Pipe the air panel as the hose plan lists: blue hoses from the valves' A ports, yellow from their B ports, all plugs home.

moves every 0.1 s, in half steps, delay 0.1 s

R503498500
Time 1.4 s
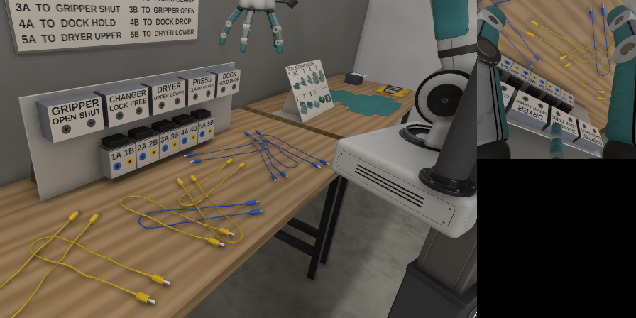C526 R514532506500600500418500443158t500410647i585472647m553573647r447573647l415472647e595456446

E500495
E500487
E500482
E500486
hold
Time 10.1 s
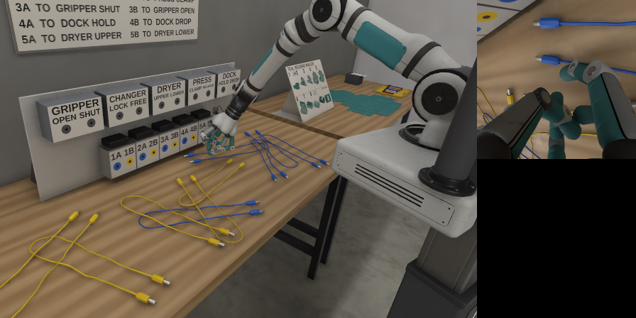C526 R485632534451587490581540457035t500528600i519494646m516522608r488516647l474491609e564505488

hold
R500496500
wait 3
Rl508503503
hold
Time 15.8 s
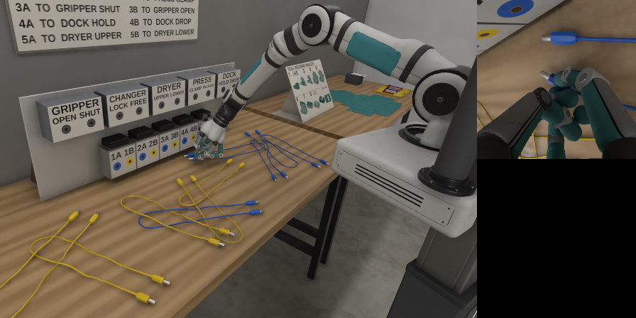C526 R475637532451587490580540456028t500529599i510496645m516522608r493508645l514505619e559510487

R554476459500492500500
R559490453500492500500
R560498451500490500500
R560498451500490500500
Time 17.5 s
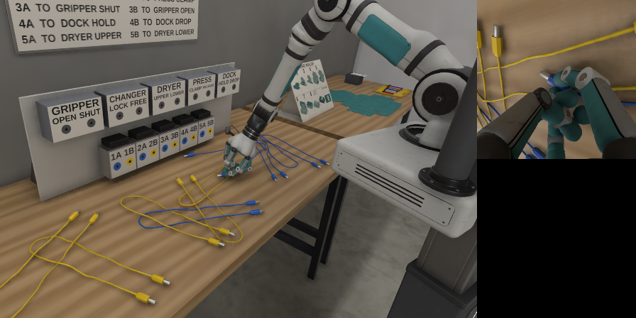C526 R502642510454587481587540471030t500528599i512495644m516522608r491509644l514505618e565499486

Ri507498501r496507501
Ri502500501r500502501
Ri499501501r502500502
Ri498501501
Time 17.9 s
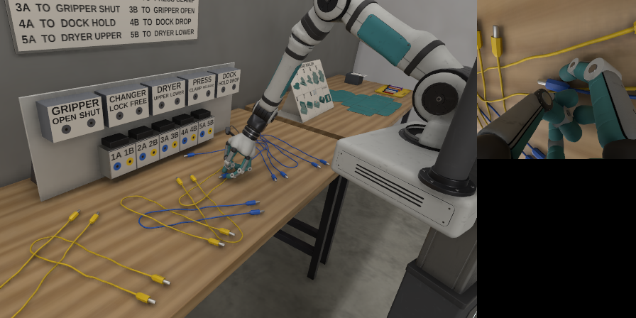C526 R502642510454587481587540471036t500529598i520493645m516522608r487517645l514505619e565499486

Ri498501501r502498501
hold
hold
R520484507
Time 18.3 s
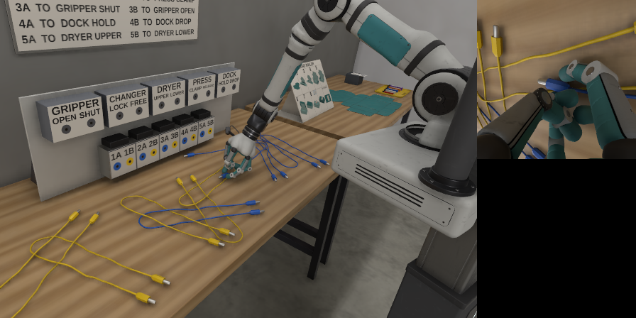C526 R502642510454587481587540471034t500529599i518494647m516522608r488515647l514505619e565499486

R536464513500504500500
R530436508501524496500
R511418496502546491500
R487428478502562491500
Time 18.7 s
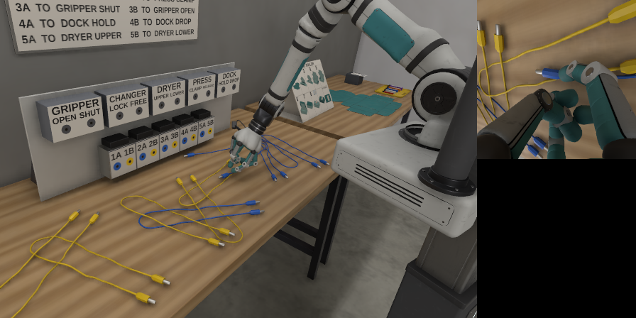C526 R507632512454588488583539460034t500529598i518494647m516522608r489515647l514505619e571486480

R466452463502572491500
R451472450502574491500
R442484442501572496500
R445492445503566500500
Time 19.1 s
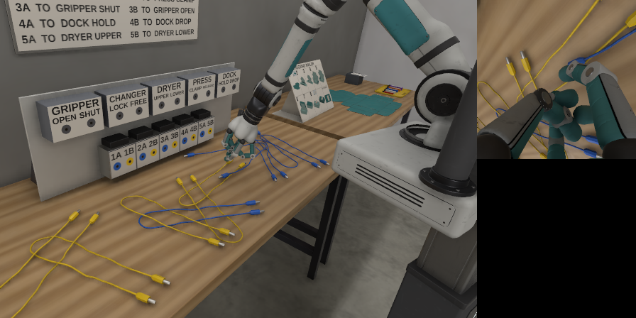C526 R499623504459590513554535423034t500529599i518494647m516522608r489515647l514505619e565478464

R451496450503558503500
R452500451503554505500
R452512451506558508500
R451524453505560510500
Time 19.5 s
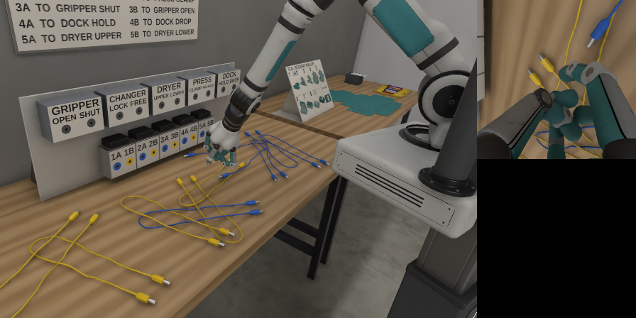C526 R487623494467589532513538408034t500529598i518494647m516522608r489515647l514505619e556481452

R466536466505548507500
R486542485503528503500
R498530496500512503500
R501510498500504503500
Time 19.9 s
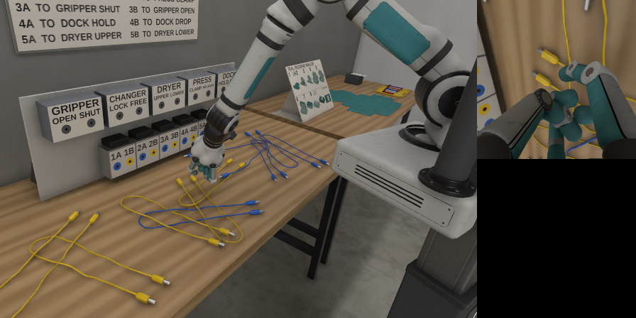C526 R481631488476587543484540410034t500529599i518494647m516522608r489515647l514505619e548490447

hold
hold
Ri498501500r502499500
hold
hold
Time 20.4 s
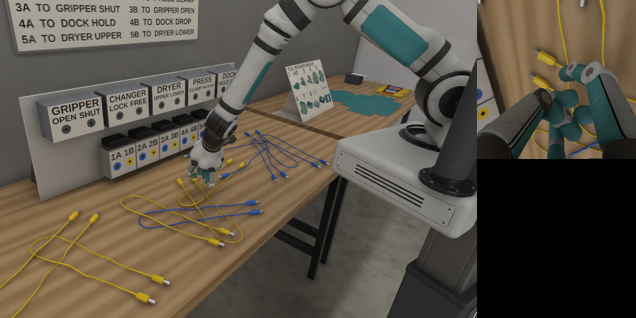C526 R481632488475587543483540410033t500529598i516495647m516522608r490514647l514505619e548490447

hold
Rr500499500
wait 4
R498504511
R490512523
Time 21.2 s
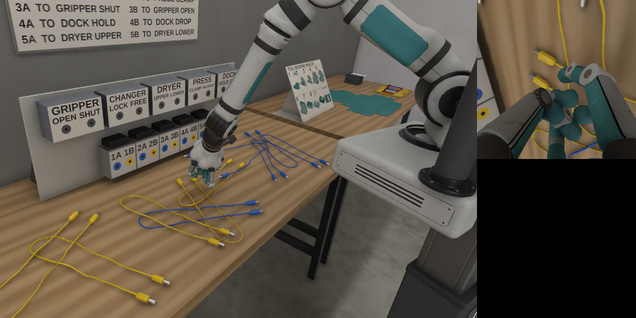C526 R480632489475587544483540410032t500529599i516495647m516522608r491513647l514505619e547491448

R485518532
R485522532
R487520528
R492518522
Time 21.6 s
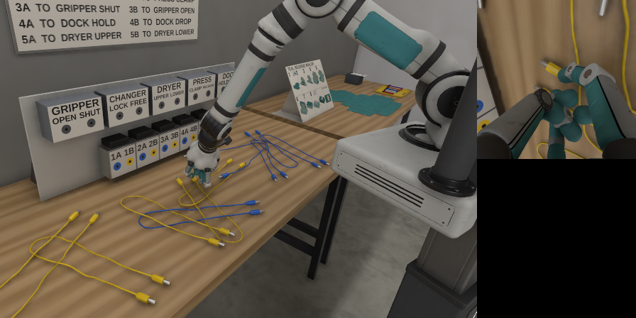C526 R477637496476587543483540410032t500529599i516495647m516522608r491513647l514505619e545497452

R495518515
R498518509
R499518504
R500514503
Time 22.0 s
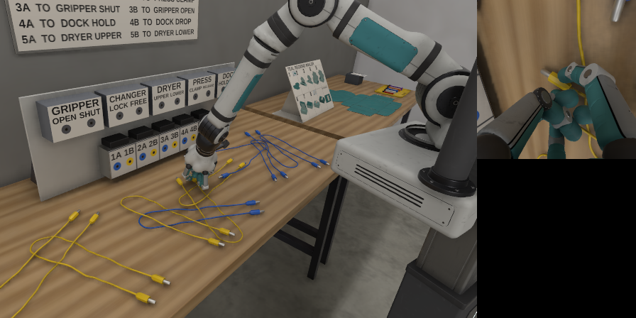C526 R475642498475587543483540410032t500528599i516495647m516522608r491513647l514505618e543501453

R503508500
hold
Ri501501501r500502500
R503500500i502502501r501503501
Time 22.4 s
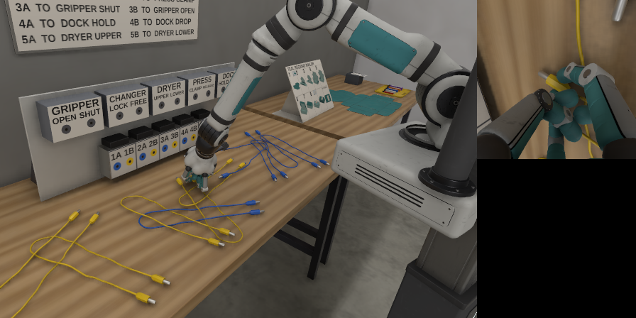C526 R475643498475587544483540410032t500529599i515494646m516522608r490512646l514505619e543502454

Ri491505499r508493498
Ri484507491r511487492
Ri486507492r510488492
Ri489507492r510491492
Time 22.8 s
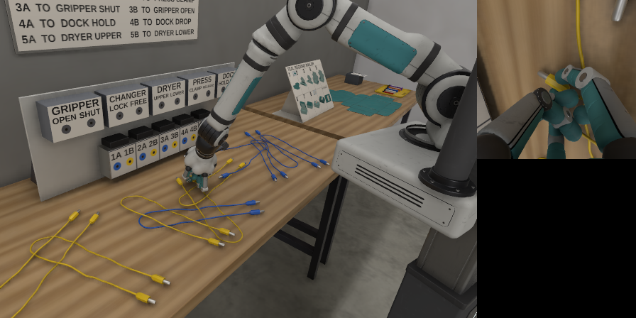C526 R475643498475587543483540410030t500528599i511494646m516522608r491509646l514505618e543502454

hold
Ri490508493r510493493
hold
hold
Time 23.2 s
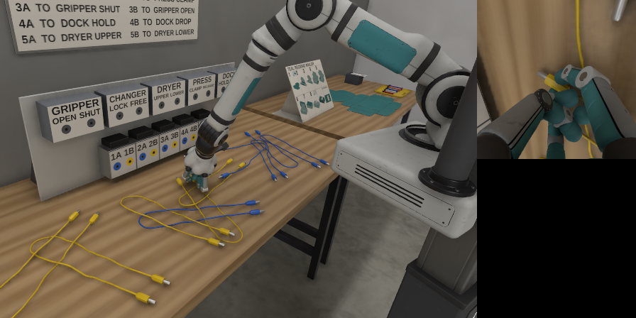C526 R475643498475587543483540410030t500529598i511495646m516522608r491509646l514505619e543502454

Ri491508493
hold
hold
R503496500
R503490500
